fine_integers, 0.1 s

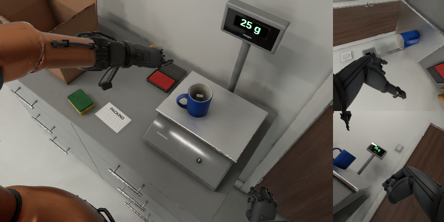R 472 -333 1035, 71 41 -58, 61 6 79, 0, tips 18 37 68, 15 40 105, 5 36 63, -8 33 56. L 583 77 1164, 68 35 -64, -45 89 0, 60, tips 13 10 103, 12 -89 104, 6 -36 62, -8 -34 56. Camera 174 -274 1705, 44 33 -83, 61 -79 1
47178,-33308,103462,15268,19978,12053,0,1770,3684,6756,1462,4020,10462,542,3648,6255,-842,3335,5603,58253,7690,116432,-5304,22190,2527,6028,1251,1039,10302,1225,-8886,10380,553,-3612,6249,-817,-3384,5551

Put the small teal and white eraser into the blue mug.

done
